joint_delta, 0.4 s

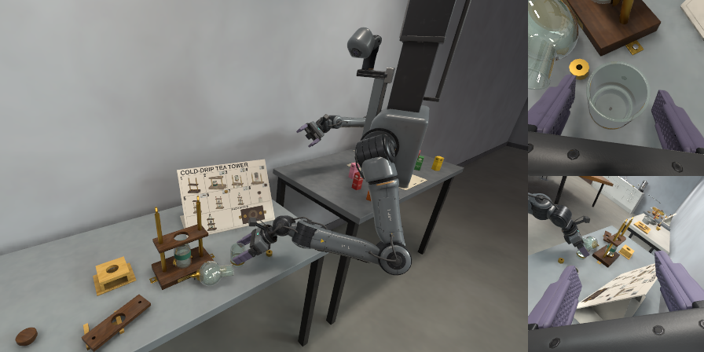R joints 53 70 -59 131 -16 25 -146, 397 -59 374, 8 99 -9, 76 0 65, 81. L joints -30 17 27 122 -15 -49 -142, 399 500 61, 68 34 -64, 44 -90 -1, 84. Torso joints 323. Base. Camera -48 1167 757, 43 -80 -42, -87 -50 5

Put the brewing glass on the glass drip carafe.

R500500500500500500500500 L499501497498507502497463 B500500500
